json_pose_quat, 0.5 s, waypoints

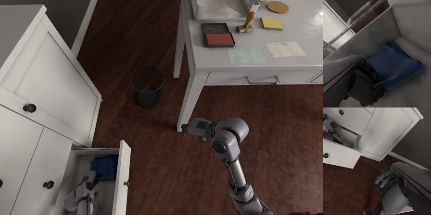R 355 -223 487, 0 0 -100, 76 64 0, 60, tips 15 9 125, 24 84 125, 5 84 125, -11 40 66, -27 37 60. L 383 349 133, -7 2 -100, -97 24 7, 8, tips 16 -37 123, 22 -60 125, 5 -59 124, -12 -43 56, -28 -40 51. Base. Head -20 62. Camera 221 -22 1145, 44 -16 -88, -34 -94 0
{"right": {"position": [0.355, -0.223, 0.487], "rotation": [0.001, -0.421, -0.907, 0.001], "gripper": 0.060, "thumb": [0.015, 0.009, 0.125], "index": [0.024, 0.084, 0.125], "middle": [0.005, 0.084, 0.125], "ring": [-0.011, 0.040, 0.066], "little": [-0.027, 0.037, 0.060]}, "left": {"position": [0.383, 0.349, 0.133], "rotation": [0.023, 0.616, -0.787, -0.028], "gripper": 0.008, "thumb": [0.016, -0.037, 0.123], "index": [0.022, -0.060, 0.125], "middle": [0.005, -0.059, 0.124], "ring": [-0.012, -0.043, 0.056], "little": [-0.028, -0.040, 0.051]}, "base": [0.000, 0.000, 0.000], "head": [-0.348, 1.083]}

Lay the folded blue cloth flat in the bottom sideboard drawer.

{"right": {"thumb": [0.016, 0.009, 0.125], "index": [0.024, 0.085, 0.125], "middle": [0.005, 0.085, 0.124], "ring": [-0.011, 0.040, 0.067]}, "left": {"position": [0.386, 0.347, 0.149], "rotation": [0.030, 0.615, -0.786, -0.060], "gripper": 0.000, "thumb": [0.017, -0.046, 0.120], "index": [0.022, -0.056, 0.124], "middle": [0.005, -0.055, 0.122], "little": [-0.027, -0.040, 0.051]}, "head": [-0.350, 1.082]}
